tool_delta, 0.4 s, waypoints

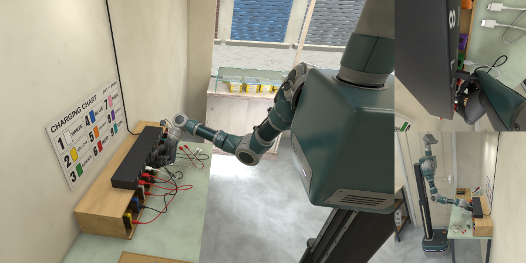R -173 599 683, -63 5 -78, 11 99 -2, 0, tips 15 37 105, 19 54 109, 7 45 63, -10 43 56, -22 42 51. Base. Camera 731, 2 54 84, 100 -3 0

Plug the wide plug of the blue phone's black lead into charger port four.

R506498503500499499500t505519488i504482486m500500500r500500500l500500500 B500500500
